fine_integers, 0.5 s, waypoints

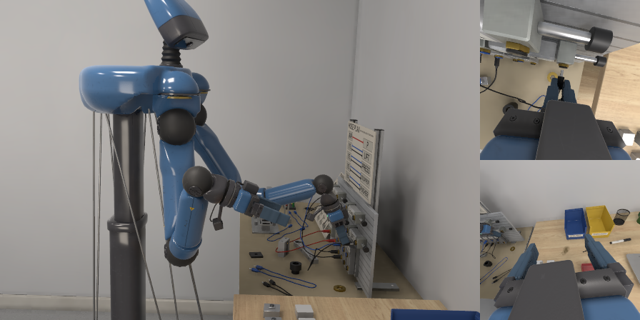R 378 -468 447, 92 13 -38, 14 -99 0, 94. L 665 60 205, 40 0 -92, 1 -100 0, 12. Base. Camera 282 -1645 785, -1 99 -17, 100 1 3
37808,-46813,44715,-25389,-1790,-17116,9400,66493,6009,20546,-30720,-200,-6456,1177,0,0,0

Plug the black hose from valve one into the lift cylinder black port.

37752,-46837,44809,-25388,-1794,-17126,9400,67150,5954,20805,-30511,-183,-7255,0,-7,-6,0
